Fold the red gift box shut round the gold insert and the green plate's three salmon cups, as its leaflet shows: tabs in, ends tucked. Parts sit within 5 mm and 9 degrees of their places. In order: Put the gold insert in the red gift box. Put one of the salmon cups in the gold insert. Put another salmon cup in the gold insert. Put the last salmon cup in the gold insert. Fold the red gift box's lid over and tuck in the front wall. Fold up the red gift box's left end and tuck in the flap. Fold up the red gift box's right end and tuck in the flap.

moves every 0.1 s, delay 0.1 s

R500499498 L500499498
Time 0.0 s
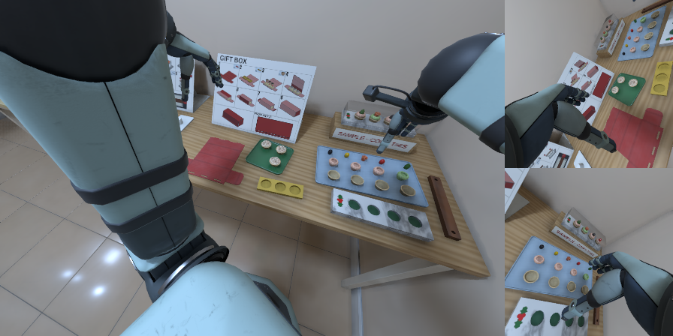C550 R582567328500600500570500572081t513490603i518589604m503589605r489590602e555515240 L471547350500600500430500428081t513510603i518411604m503411605r489410602e477501278 E544550

R500497498 L500497498
R500491499e500493501 L500491499e500492501
R500484499e501484501 L500483499e501483501
R500477498e500478501 L500476498e501478501
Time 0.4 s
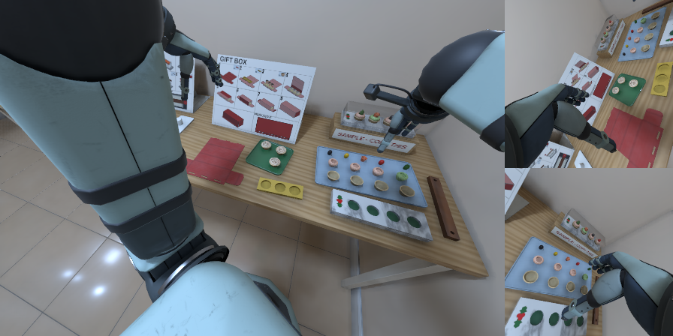C550 R582566328500600500570500572081t513490603i518589604m503589605r489590602e555517240 L471547350500600500430500428081t513510603i518411604m503411605r489410602e477502278 E544550

R500472498e499478501 L500472498e498478500
R500473498e499479501 L500473498e498478500
R500476499e499479501 L500476498e499478501
R500478499e500479501 L500478499e500479501
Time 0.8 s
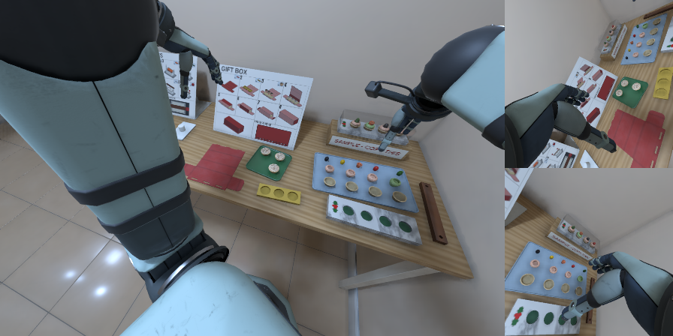C550 R582565328500600500570500572081t513490603i518589604m503589605r489590602e554515240 L471545350500600500430500428081t513510603i518411604m503411605r489410602e476501278 E544550

R500478498e500480501 L500478499e501479501
R500479498e501480501 L500479498e501479501
R500479498e501480501 L500479498e501479501
R500483498e502480501 L500483498e503479502
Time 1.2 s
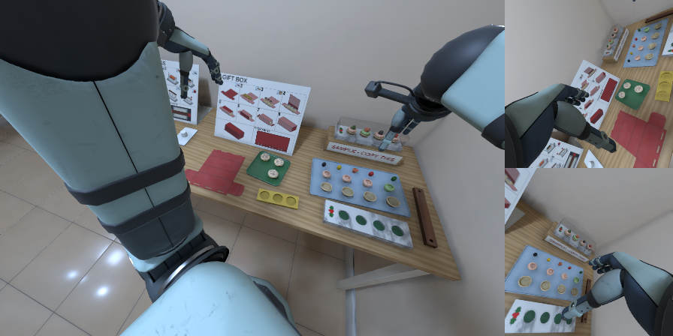C550 R582565328500600500570500572081t513490603i518589604m503589605r489590602e554515240 L471546350500600500430500428081t513510603i518411604m503411605r489410602e476501278 E544550

R500491498e502486501 L500490498e504485502
hold
hold
hold
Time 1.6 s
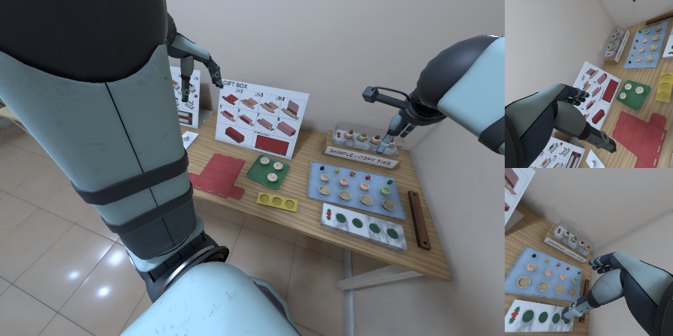C550 R582567328500600500570500572081t513490603i518589604m503589605r489590602e555515240 L471547350500600500431500428081t513510603i518411604m503411605r489410602e477501278 E544550

hold
hold
B499502502
B497509506
B494518512
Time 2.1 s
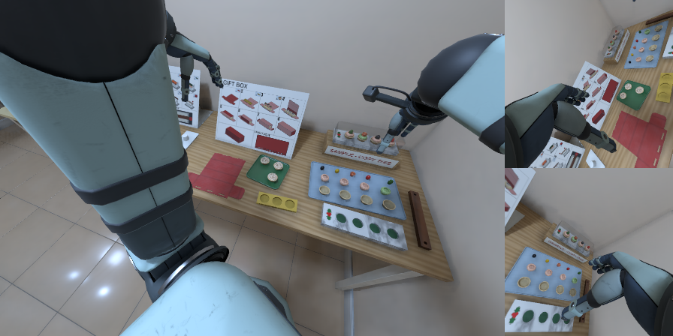C550 R582567328500600500570500572081t513490603i518589604m503589605r489590602e555515240 L471547350500600500430500428081t513510603i518411604m503411605r489410602e477501278 E544550

B491527519
B488535525
R495498501 B486542530
B483548535
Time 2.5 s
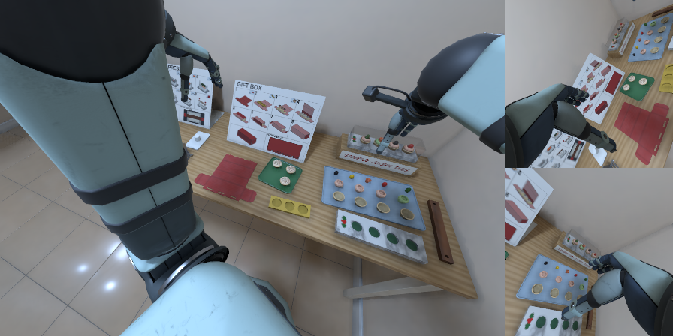C550 R582567328500600500570500572081t513490603i518589604m503589605r489590602e551515242 L471547350500600500431500428081t513510603i518411604m503411605r489410602e473501279 E544550

B481553539
B480557541
B479560543
B478561544
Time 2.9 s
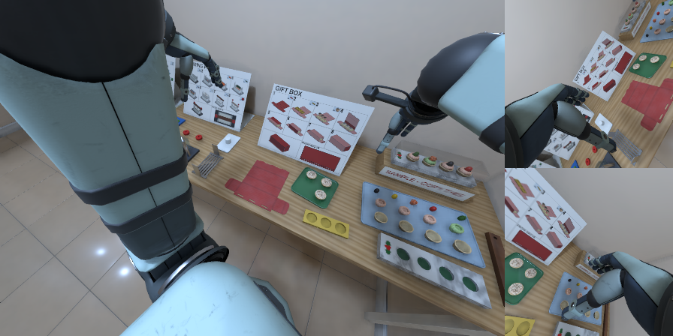C550 R582567328500600500570500572081t513490603i518589604m503589605r489590602e551515242 L471547350500600500430500428081t513510603i518411604m503411605r489410602e472501279 E544550

B478560544
B479559543
B480556541
B481552537
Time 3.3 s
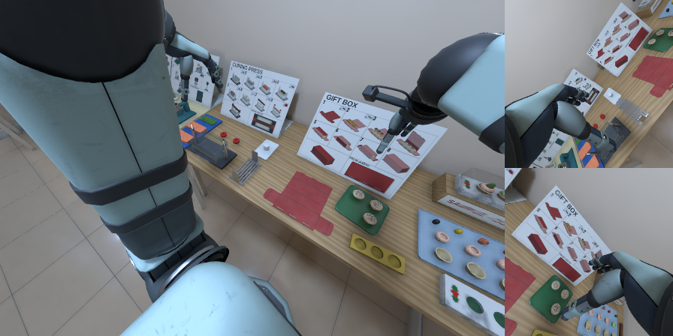C550 R582567328500600500570500572081t513490603i518589604m503589605r489590602e552515241 L471547350500600500430500428081t513510603i518411604m503411605r489410602e474501279 E544550

B483546533
B486540529
B489533524
B492525518
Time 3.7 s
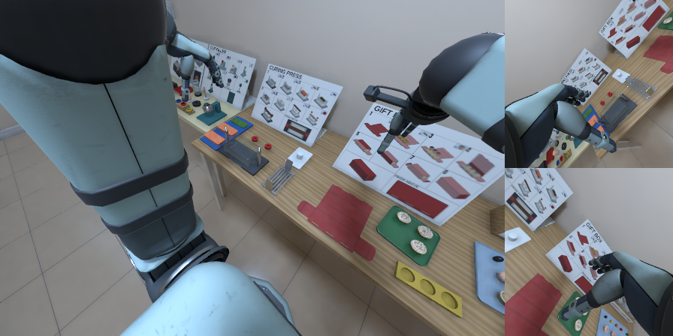C550 R583567328500600500570500572081t513490603i518589604m503589605r489590602e555515240 L472547349500600500430500428081t513510603i518411604m503411605r489410602e477501278 E544550

B495516512
B498507505
hold
hold
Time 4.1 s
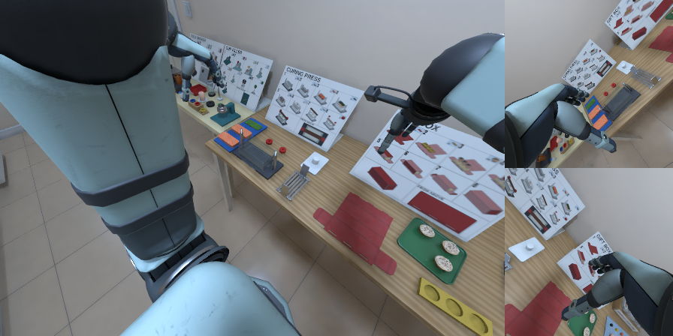C550 R583567328500600500570500572081t513490603i518589604m503589605r489590602e556515239 L472547349500600500430500428081t513510603i518411604m503411605r489410602e479501277 E544550

hold
hold
hold
hold
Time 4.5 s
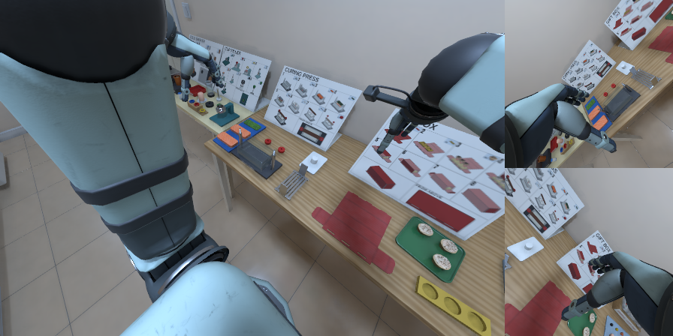C550 R582567328500600500570500572081t513490603i518589604m503589605r489590602e555515240 L471547350500600500430500428081t513510603i518411604m503411605r489410602e477501278 E544550

hold
hold
hold
hold
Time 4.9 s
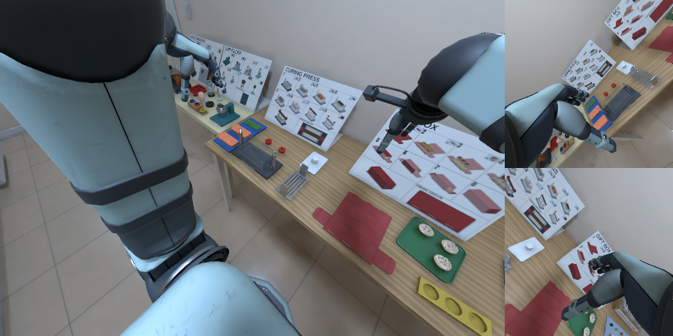C550 R582567328500600500570500572081t513490603i518589604m503589605r489590602e555515240 L471547350500600500430500428081t513510603i518411604m503411605r489410602e477501278 E544550

E493501
E472503
E439506
E405509
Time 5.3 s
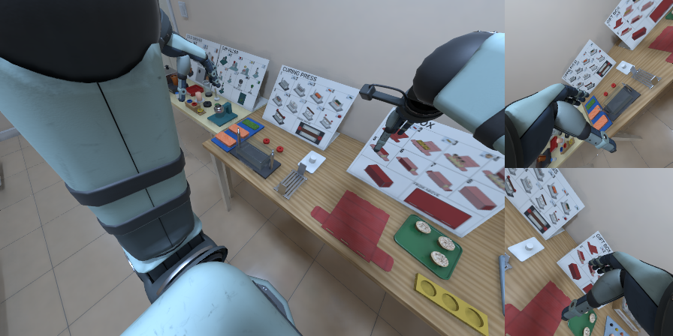C551 R579567331500600500567500574081t513490603i518589604m503589605r489590602e555515241 L467547349500600500433500426081t513510603i518411604m503411605r489410602e476501277 E542550

E382511
E375512
E387511
E415508
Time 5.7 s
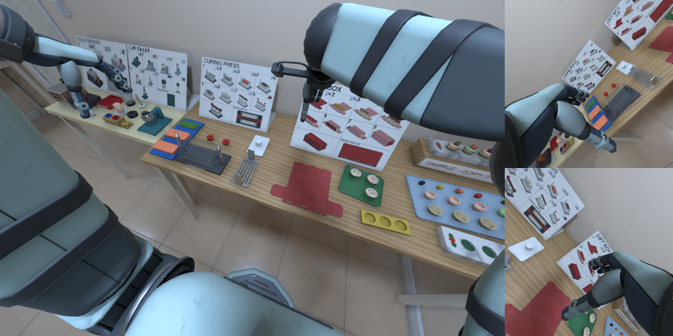C553 R521566357500600500523500597081t513490603i518589604m503589605r489590602e543514267 L414546319500600500477500403081t513510603i518411604m503411605r489410602e456500260 E513553

hold
hold
hold
hold
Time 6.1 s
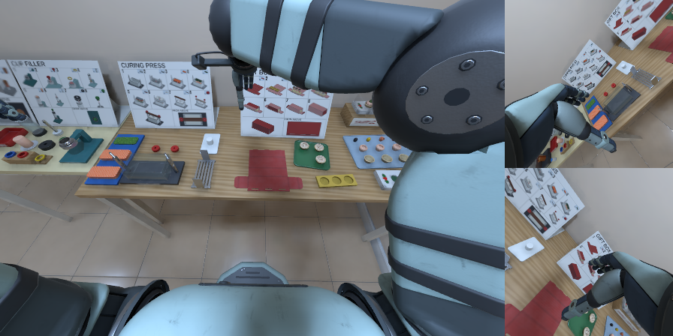C555 R492566359500600500501500600081t513490603i518589604m503589605r489590602e534514276 L397546298500600500499500400081t513510603i518411604m503411605r489410602e451500250 E500554

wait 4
L501500500
L502502504
L502505508499500499500e498501503
L503508512498501499500e497500503
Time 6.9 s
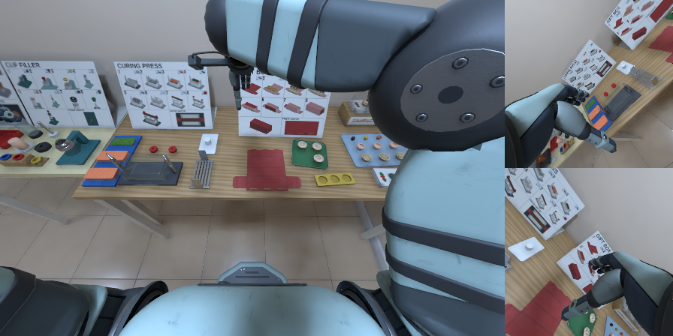C555 R491566359500600500500500600081t513490603i518589604m503589605r489590602e533514276 L397546298500600500500500400081t513510603i518411604m503411605r489410602e451500251 E500554

L503510516498501499500e496501504
L505513520498501499500e497501507
L507516523497501499500e497502507
L510519525497501499500e496502508
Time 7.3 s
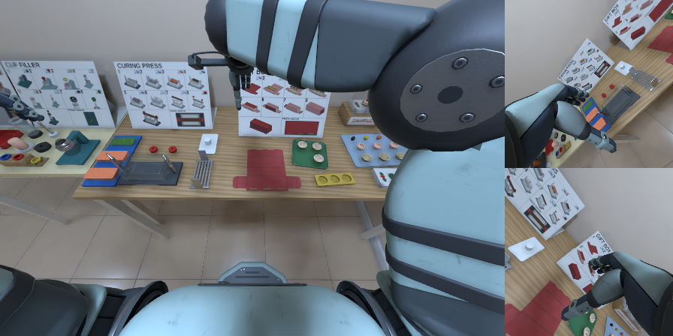C555 R491566359500600500500500600081t513490603i518589604m503589605r489590602e533514276 L398552306502600496498496400081t513510603i518411604m503411605r489410602e449501253 E500554

L512522527497502499500e496502509
L515524529496502499500e495502510
L519527530496502499500e495503511
L523529530496502499500e495503511
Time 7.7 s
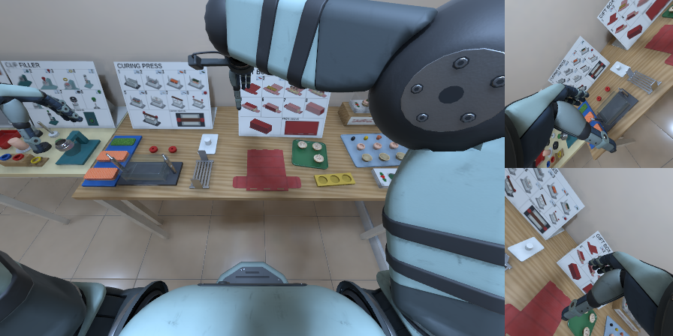C555 R492566359500600500500500600081t513490603i518589604m503589605r489590602e533514276 L403562319504599490496490401081t513510603i518411604m503411605r489410602e447502256 E500554

L527530529495503500500e495503511
L531532528495503500500e494504512
L534535526496502499500e493505513
L536537523496500498500e490505513
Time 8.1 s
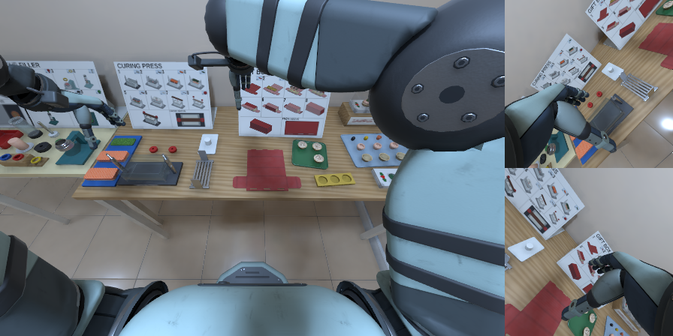C555 R491566359500600500500500600081t513490603i518589604m503589605r489590602e533514276 L415576331505598482492482402081t513510603i518411604m503411605r489410602e445503261 E500554

L538538519496499498500e488506513
L539539515497499498500e486507514
L539538511498498498500e483508514
L539536506498497499500e481509514
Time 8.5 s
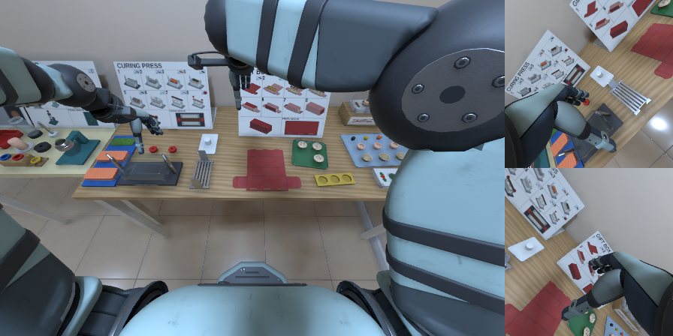C555 R491566359500600500500500600081t513490603i518589604m503589605r489590602e533514276 L429590338508597477492478403081t513510603i518411604m503411605r489410602e441505265 E500554

L538531502499497500500e480510514
L537525498500498500500e480511513
L535519496e481511512
L532512495502499501500e482512511
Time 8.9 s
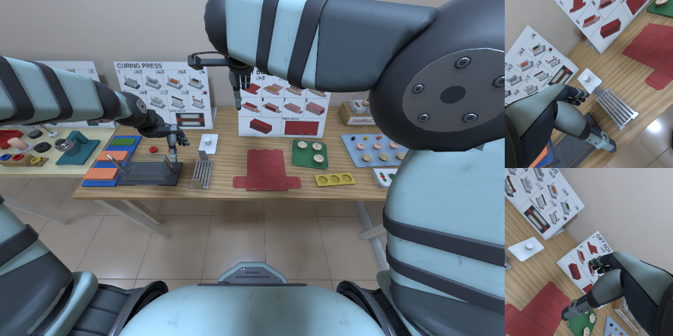C555 R491566359500600500500500600081t513490603i518589604m503589605r489590602e533514276 L446605340510596475495475403081t513510603i518411604m503411605r489410602e430510271 E500554

L529507494503499502500e482511510
L525501493504499503500e482511509
L521496494505500503500e483511508
L517492494506500503500e485511506
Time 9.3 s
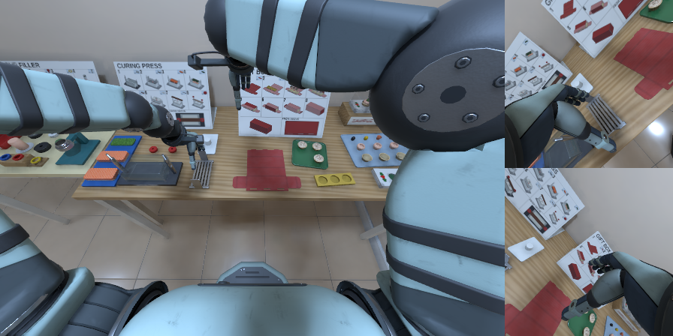C555 R491566359500600500500500600081t513490603i518589604m503589605r489590602e533514276 L458608338507598480497480402081t513510603i518411604m503411605r489410602e423514274 E500554

L513489495506500503500e486510505
L510488496506500503500e488510504
L507486497507500502500e489509504
L505486497506499502500e490508503
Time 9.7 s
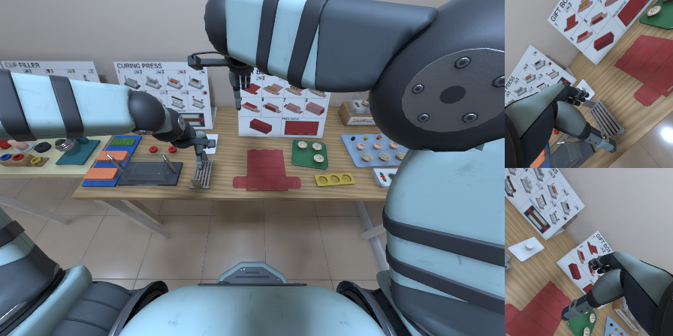C555 R491565359500600500500500600081t513490603i518589604m503589605r489590602e533514276 L462603337503599489498489401081t513510603i518411604m503411605r489410602e417518275 E500554

L503486498506499502500e492507503
L502488498505500502500e493506502
L501490499504500502500e494505502
L500492499503500501500e496504502
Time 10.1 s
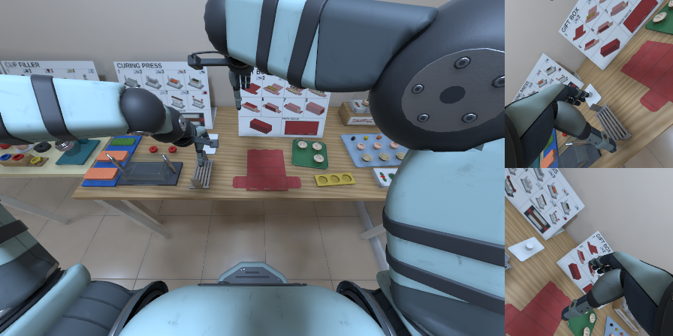C555 R491565359500600500500500600081t513490603i518589604m503589605r489590602e533514276 L463598336501600497499497400081t513510603i518411604m503411605r489410602e413520276 E500554

L500494499503500501500e497502501
L501496499e499501501
hold
hold
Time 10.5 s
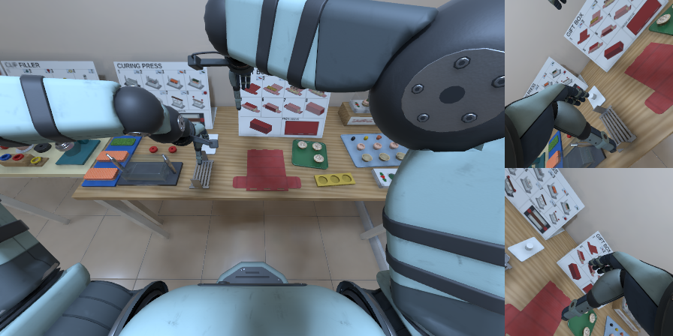C555 R491566359500600500500500600081t513490603i518589604m503589605r489590602e533514276 L463596337500600500499500400081t513510603i518411604m503411605r489410602e413521276 E500554

hold
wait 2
L502499497
hold
hold
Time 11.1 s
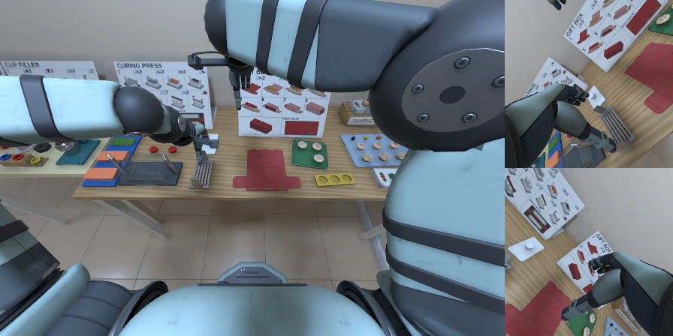C555 R491566359500600500500500600081t513490603i518589604m503589605r489590602e533514276 L463596336500600500499500400081t513510603i518411604m503411605r489410602e413520275 E500554

hold
R523510495t500503501i500497501m500497500r500497500 L501516499
R544521492500499500500t500504501i500495501m500495500r500495500 L502533499
R557526490t500505501m500495500r500495500 L503541499
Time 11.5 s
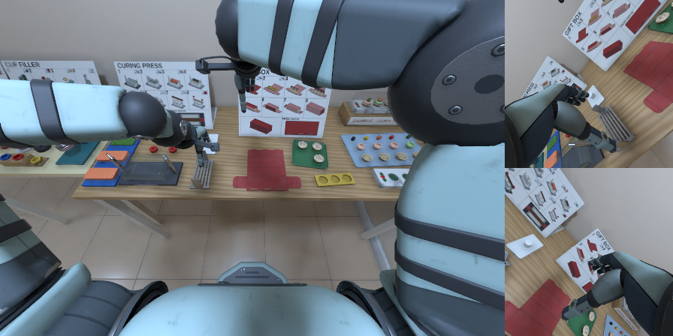C555 R498569358500600500500500600081t513491604i518587605m503588605r490588602e537513276 L463601336500600500499500400081t513510603i518411604m503410605r489410602e414521277 E500554

R559526490500499500500t500505500i500495500m500495500r500495500 L502538499
R556526489500498500500t500504501i500498500m500499500r500496500 L500524498
R554525489t500518501i500491501m500495500 L499508498
R555526488500499500500t500502500i500499500m500498500
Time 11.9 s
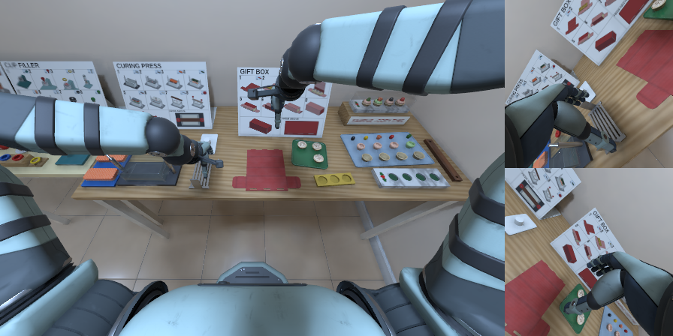C555 R524581353500600500498500600069t513500605i518580606m503583605r490582602e563510273 L463614336500600500499500400081t513510603i518411604m503410605r489410602e414527284 E500554

R555527488500499500500t500510501i500494501m500496501
R556527489500499500500t500493499i500503499m500499500 L501499499
R556527489500499500500t500494499m500501500
R555526488500499500500m500501499
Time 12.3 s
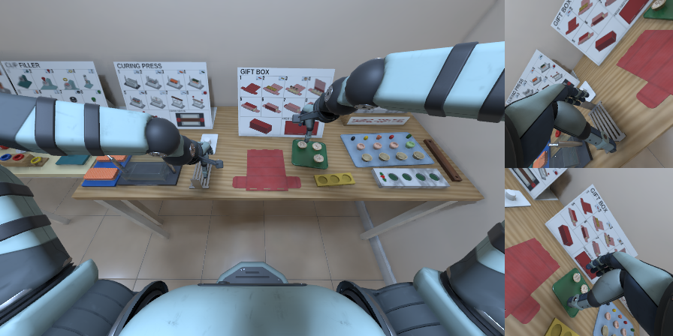C555 R547593349500600500496500600066t513501605i518579605m503580605r490581602e582513270 L463614336500600500499500400081t513510603i518411604m503410605r489410602e414527284 E500554

R555526488500499500500m500501500e545520489
R555526488500499500500e544523488
R555527489500499500500e540525486
R553529490500499500500e536526486
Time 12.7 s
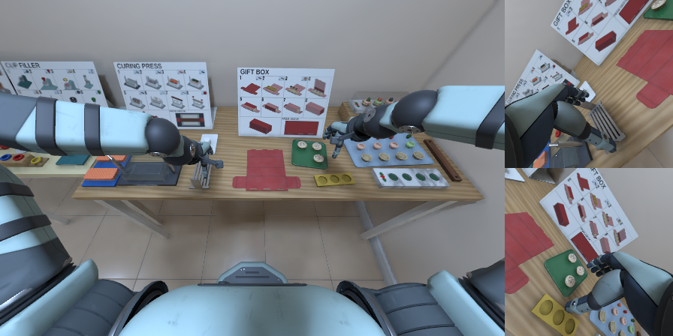C555 R567603345500600500495500600070t513498605i518580605m503581605r490581602e596520266 L463614336500600500499500400081t513510603i518411604m503410605r489410602e414527284 E500554

R548532491500499499500e531528489
R536542493500499499500
R524552494
R512555496
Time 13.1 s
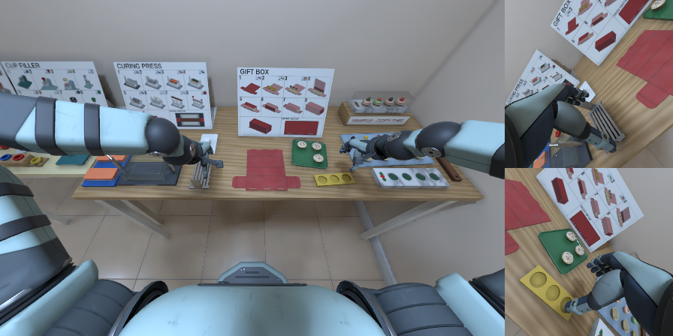C555 R585619342500600500493500600070t513498605i518581605m503581605r490581602e609532261 L463613336500600500499500400081t513510603i518411604m503410605r489410602e414527284 E500554

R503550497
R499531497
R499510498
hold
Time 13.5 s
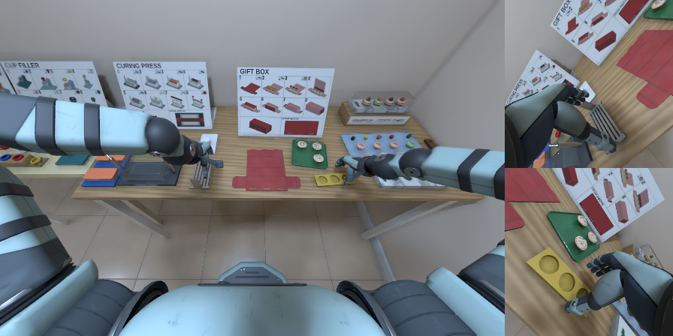C555 R587637340500600500493500600070t513498605i518581605m503581605r490581602e613542267 L463614336500600500499500400081t513510603i518411604m503410605r489410602e414527284 E500554

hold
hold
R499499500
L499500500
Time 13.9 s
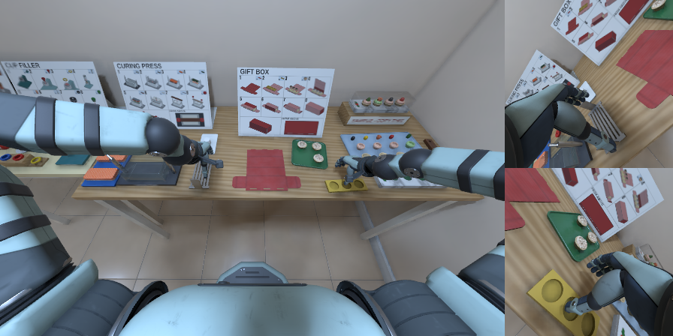C555 R587637341500600500493500600070t513498605i518581605m503581605r490581602e613542267 L463613336500600500499500400081t513510603i518411604m503410605r489410602e414527284 E500554

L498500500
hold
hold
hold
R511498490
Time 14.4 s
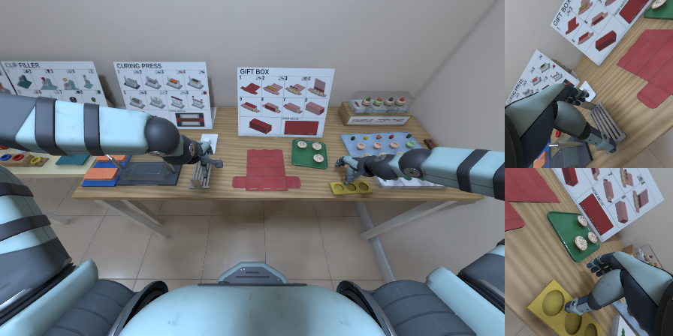C555 R587636341500600500493500600070t513498605i518581605m503581605r490581602e613542267 L462614336500600500499500400081t513510603i518411604m503410605r489410602e414527284 E500554

R523497481500501500500
R529498476
R527499477e515510469
R517500486
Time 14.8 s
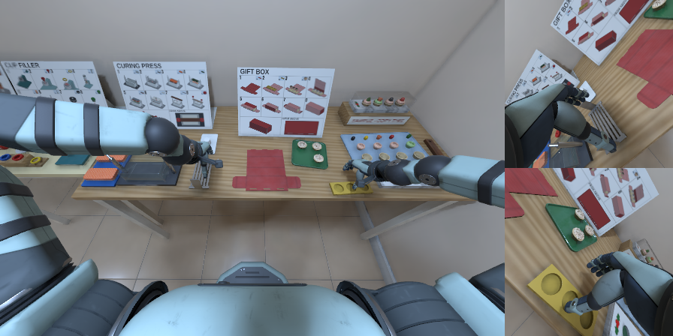C555 R597636333500600500494500600070t513498605i518581605m503581605r490581602e619545255 L462614336500600500499500400081t513510603i518411604m503410605r489410602e413527284 E500554

hold
hold
R499499499
hold
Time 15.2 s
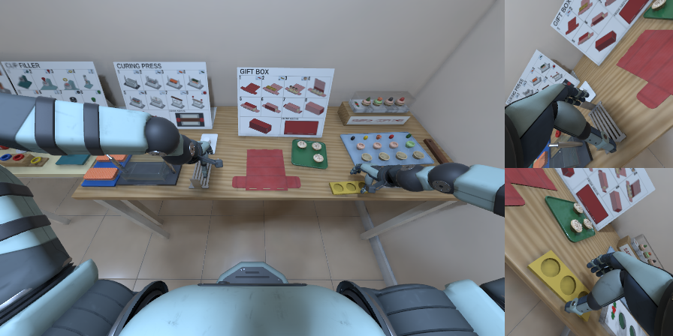C555 R600636331500600500494500600070t513498605i518581605m503581605r490581602e620545253 L462614336500600500499500400081t513510603i518411604m503410605r489410602e413527284 E500554

hold
hold
hold
R498499499
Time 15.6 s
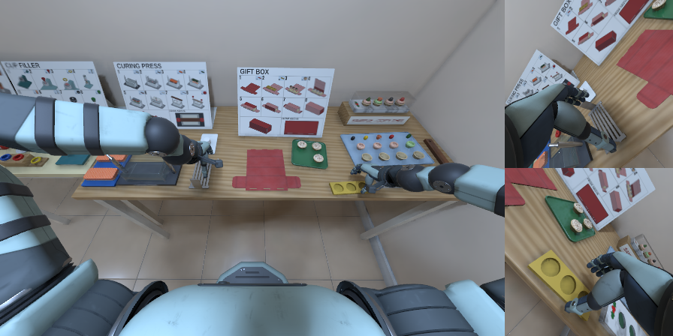C555 R600636331500600500494500600070t513498605i518581605m503581605r490581602e620545253 L462613336500600500499500400081t513510603i518411604m503410605r489410602e413527284 E500554

R498498498
hold
hold
hold
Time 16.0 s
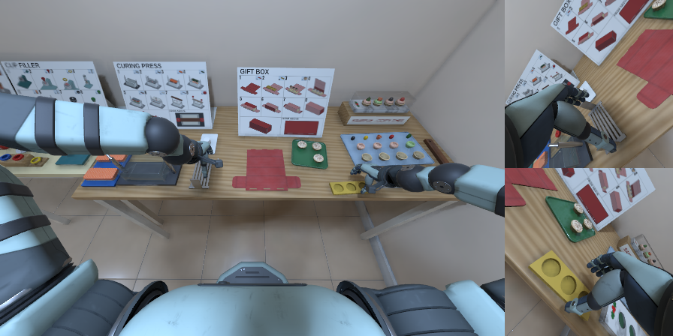C555 R599636331500600500494500600070t513498605i518581605m503581605r490581602e620545253 L462613336500600500499500400081t513510603i518411604m503411605r489410602e413527284 E500554

hold
R500509502
R500518504
R500521503
R499519502
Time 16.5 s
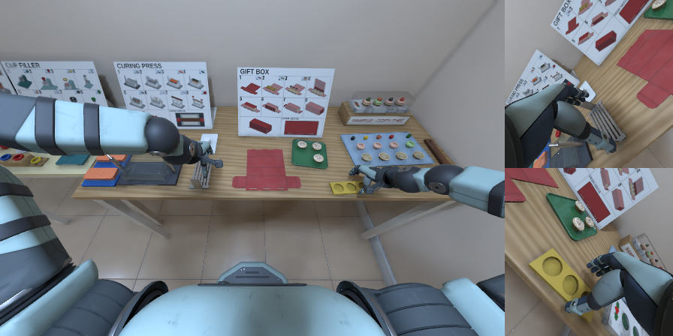C555 R600641332500600500494500600070t513498605i518581605m503581605r490581602e620548256 L462613336500600500499500400081t513510603i518411604m503410605r489410602e414527284 E500554

R499516501
R499513500
R499507500
hold
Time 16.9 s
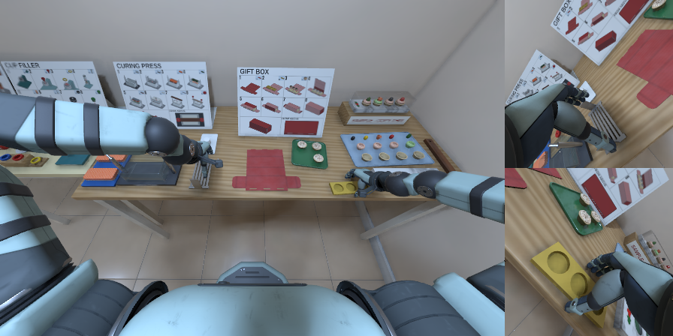C555 R600648333500600500494500600070t513498605i518581605m503581605r490581602e620552259 L462613336500600500499500400081t513510603i518411604m503410605r489410602e413527284 E500554

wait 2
Rt500503500i500495500m500497500r500497500
Rt500507500i500492500m500493500r500493500
Rt500510500i500489500m500490500r500490500
Rt500511500i500494500m500489500r500489500
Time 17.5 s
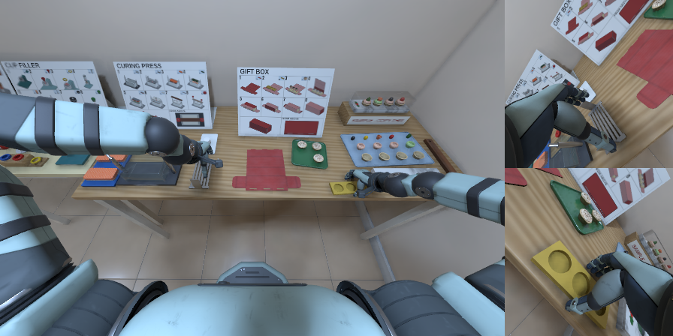C555 R600648333500600500494500600060t513503605i518574605m503576605r490577602e620552259 L462613336500600500499500400081t513510603i518411604m503410605r489410602e413527284 E500554

Rt500504500i500494500m500495500r500495500
Rt500498500i500499500m500495500r500495500
Rt500504500i500497500m500499500r500499500
Rt500512499i500495500m500499499
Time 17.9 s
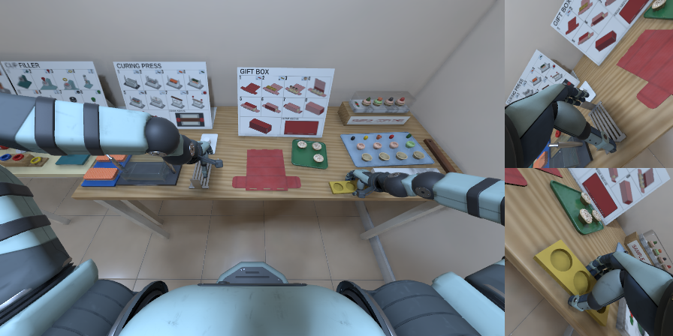C555 R600648333500600500494500600051t513506605i518570605m503570606r490569602e620552259 L462613336500600500499500400081t513510603i518411604m503410605r489410602e413527284 E500554

Rt501517498i500492499m500498499r500499500
Rt500515499i500492500
Rt500515498i500490499m500495499
hold
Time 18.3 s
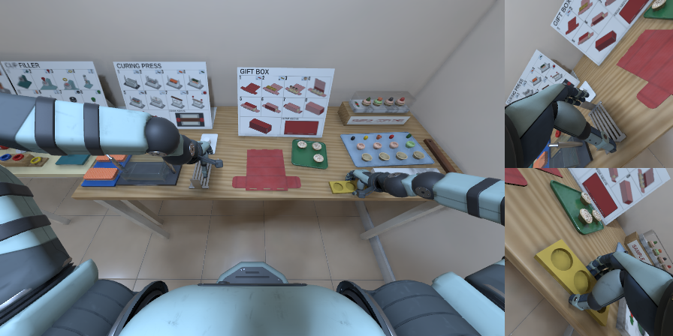C555 R600648333500600500494500600049t513508604i518569605m503570605r490570602e620552259 L462613336500600500499500400081t513510603i518411604m503410605r489410602e413527284 E500554

R499490499
R497474500m500495500
R487465500500501500500e496481493
R471469500
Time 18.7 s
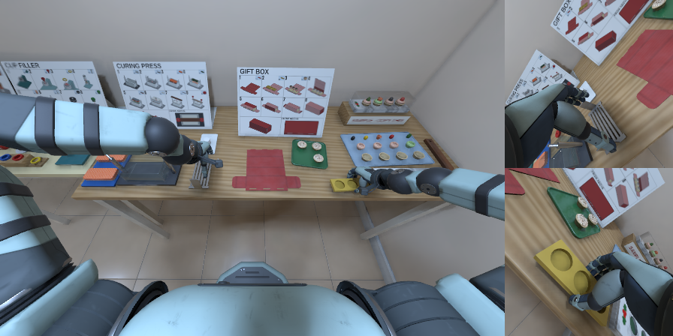C555 R597640333500600500494500600048t513508604i518569605m503569605r490569602e619547257 L462613336500600500499500400081t513510603i518411604m503410605r489410602e413527284 E500554

R458481501500501500500 L498500499
R450492504500501500500
R446499504500501500500
R445500502500501500500
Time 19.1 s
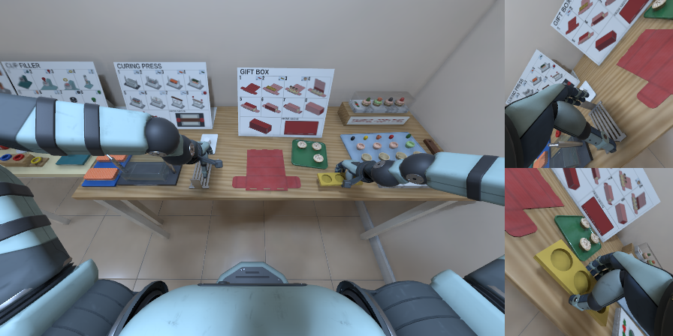C555 R578635335500600500496500600048t513508604i518569605m503569605r490569602e611540268 L462614336500600500499500400081t513510603i518411604m503410605r489410602e413527284 E500554

R446500501500501500500
R447499502500501500500
R448499502500501500500
R447500503e452494534
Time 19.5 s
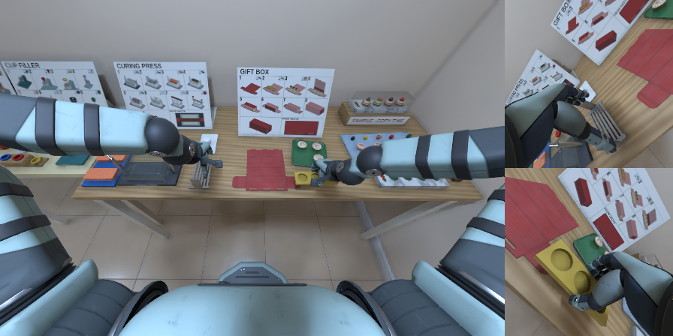C555 R559635336500600500497500600048t513508604i518569605m503569605r490569602e598535281 L462614336500600500499500400081t513510603i518411604m503410605r489410602e414527284 E500554

R447500503500502501500e449497530
R448498503e447497524
R449497502e447498519
R449497502501501500500e448500515
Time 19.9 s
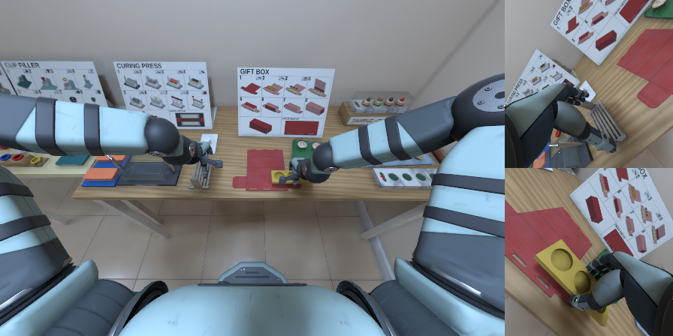C555 R534635338500600500499500600048t513508604i518569605m503569605r490569602e572532295 L462614336500600500499500400081t513510603i518411604m503410605r489410602e414527284 E500554

R453503502e452507514
R461514502500501500500e459515514
R474516501500501500500e471516511
R489509500
